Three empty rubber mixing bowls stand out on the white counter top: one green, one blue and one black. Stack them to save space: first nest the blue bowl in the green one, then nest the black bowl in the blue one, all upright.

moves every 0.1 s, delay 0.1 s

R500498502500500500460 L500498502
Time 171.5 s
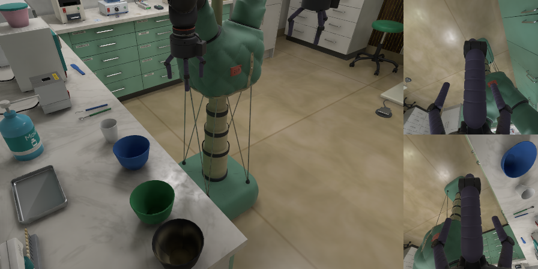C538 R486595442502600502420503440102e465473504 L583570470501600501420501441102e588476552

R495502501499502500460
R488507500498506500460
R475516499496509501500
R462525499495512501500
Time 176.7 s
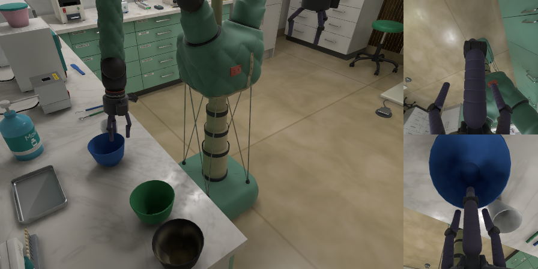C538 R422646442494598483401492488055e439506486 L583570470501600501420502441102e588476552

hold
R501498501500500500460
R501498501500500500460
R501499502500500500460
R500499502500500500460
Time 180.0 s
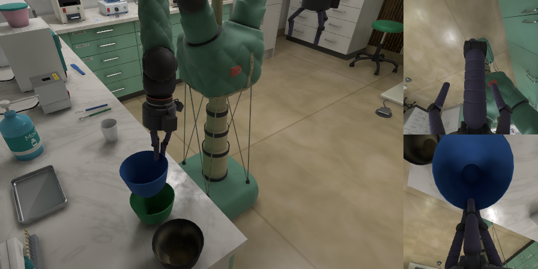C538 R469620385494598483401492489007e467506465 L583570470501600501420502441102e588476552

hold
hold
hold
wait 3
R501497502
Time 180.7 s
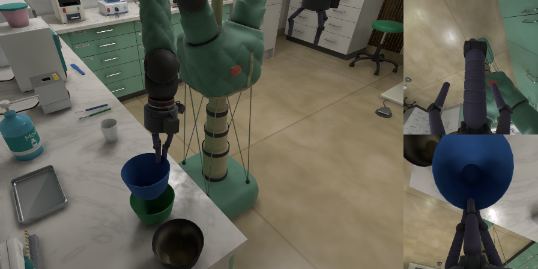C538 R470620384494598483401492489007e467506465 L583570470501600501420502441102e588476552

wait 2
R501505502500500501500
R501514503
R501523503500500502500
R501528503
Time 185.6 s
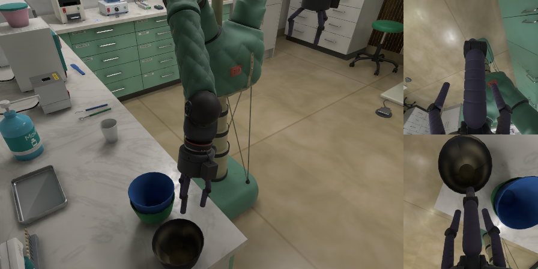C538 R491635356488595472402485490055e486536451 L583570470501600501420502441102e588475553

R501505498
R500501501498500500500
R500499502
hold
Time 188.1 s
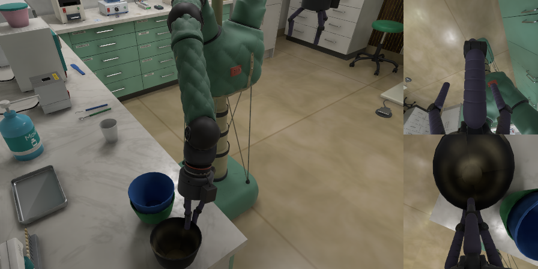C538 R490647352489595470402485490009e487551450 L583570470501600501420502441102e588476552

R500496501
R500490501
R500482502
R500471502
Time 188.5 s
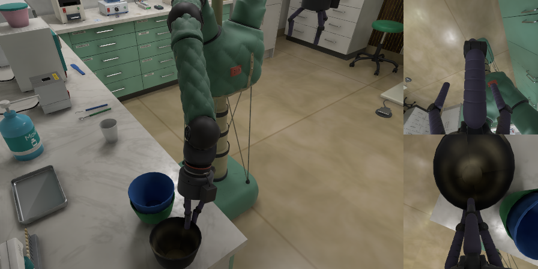C538 R490645351489595470402485490009e487549450 L583570470501600501420502441102e588476553

R500461502
R500450503501500500500
R499442504502500499500
R497438507503500498500
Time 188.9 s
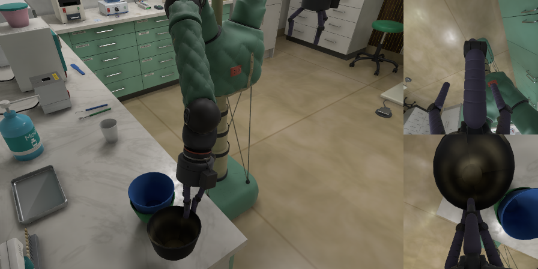C538 R490630352489595471402485490008e486537451 L583570470501600502420502441102e588476553

R494439513504500498500
R487446525505500498500
R479456537505500498500
R472472548505500498500
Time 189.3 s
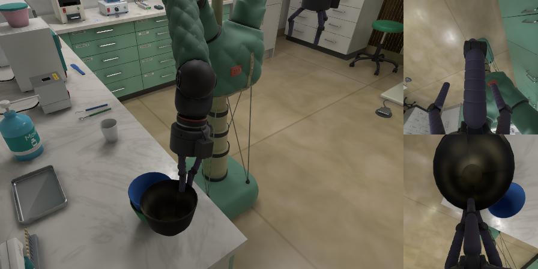C538 R486612358491596475401488489008e481520456 L583570470501600502420502441102e588476552

R469486554505500498500
R469498554505500498500
R471504550
R476506542504501499500
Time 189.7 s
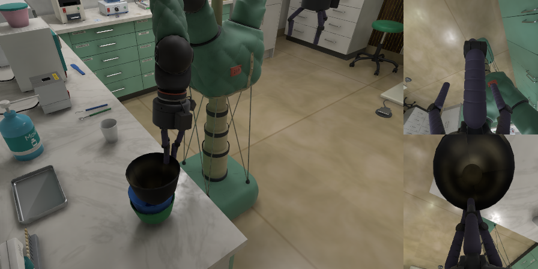C538 R475609375494598480401491488008e471506464 L583570470501600502420502441102e588476552

R481506534
R487504524
R492502515501500500500
R496500508
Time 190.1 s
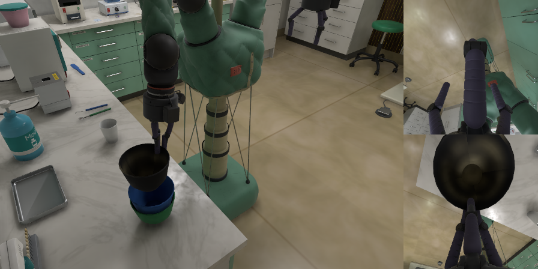C538 R470612384494598482401492489008e467502468 L583570470501600501420502441102e588476552

hold
hold
hold
R502505501
R503513500
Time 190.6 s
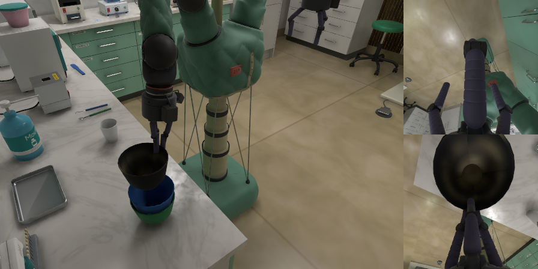C538 R469612385494598483401492489008e467502468 L583570470501600501420502441102e588476552

R504524499
R504529498499500501500
R504530499
R503527500
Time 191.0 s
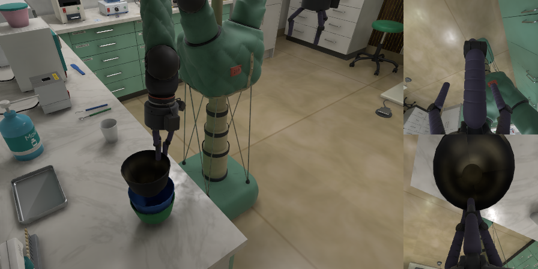C538 R471621384494598483401492489008e468508464 L583570470501600501420502441102e588476552

R501522501
R500519503500500501500
R500513502
R501509502
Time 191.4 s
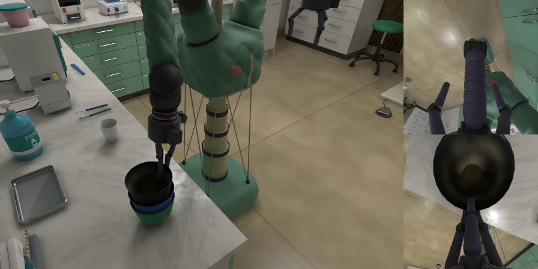C538 R471630384493598483401491489008e469513462 L583570470501600501420502441102e588476552

R501504501
hold
R500501502
hold
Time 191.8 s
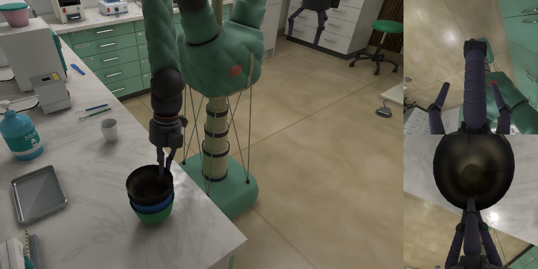C538 R471631383492598482401490489008e469514461 L583570470501600501420501441102e588476552

hold
R500498501500500500500
hold
hold
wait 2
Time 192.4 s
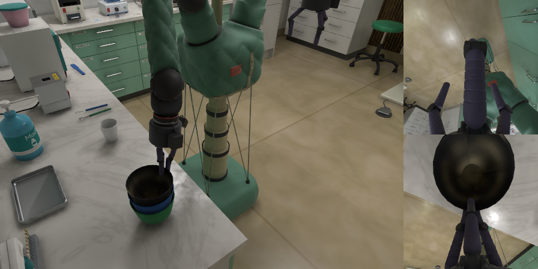C538 R471631383492598483401490488008e469514461 L583570470501600501420502441102e588476552

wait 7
R500498502500500500540
R500498502500500500540
R500498502500500500540
R500498501500500500540
R500498501500500500540
R501498501500500500539
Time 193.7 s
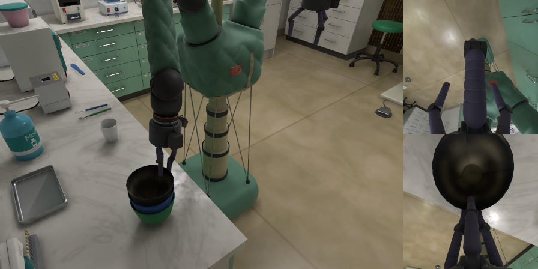C538 R471631383493598483401490488032e469514461 L583570470501600501420502441102e588476552

hold
hold
R500497502
R501491504
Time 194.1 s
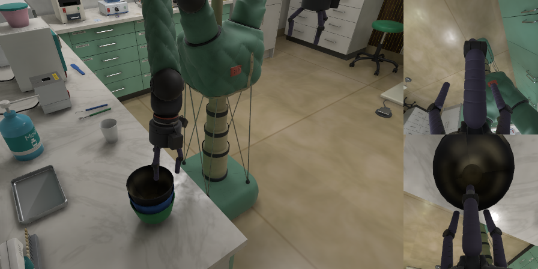C538 R471631383493598483401490488062e469514461 L583570470501600501420502441102e588476552

R502483506500501500500
R504468509
R506454513
R508445519
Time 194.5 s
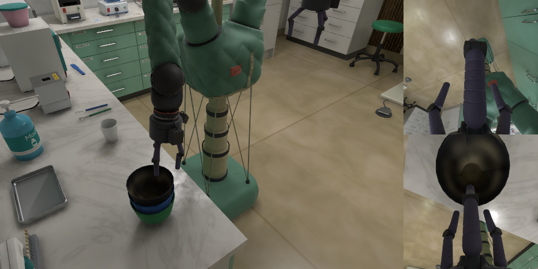C538 R472625385492598483401490489062e469507465 L583570470501600502420502441102e588476552

R510444525
R511450528
R511458527
R510469523
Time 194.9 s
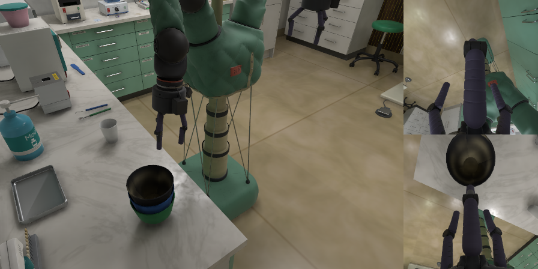C538 R475607393492598482401490489062e469493475 L583570470501600502420502441102e588476552

R508478517
R505487510
hold
hold
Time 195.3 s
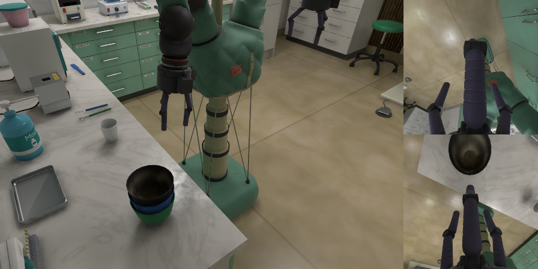C538 R478600398492598483401490489062e469489479 L583570470501600501420502441102e588476552

hold
R500498502
hold
hold
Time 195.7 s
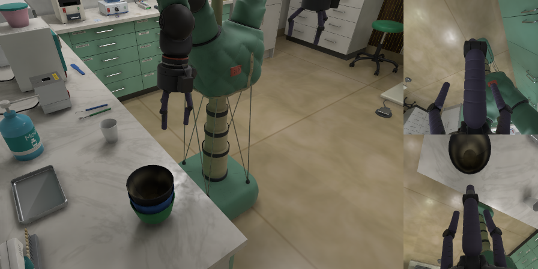C538 R478600398492598483401490489062e469489479 L583570470501600501420502441102e588476552

hold
hold
hold
hold
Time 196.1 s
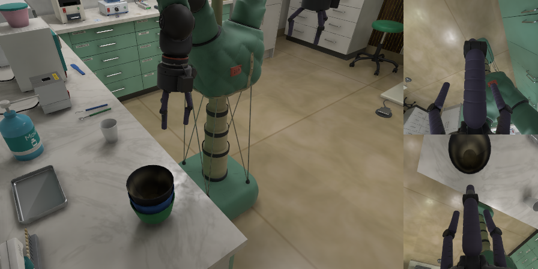C538 R478600398492598483401490489062e469489479 L583570470501600501420502441102e588476552

done
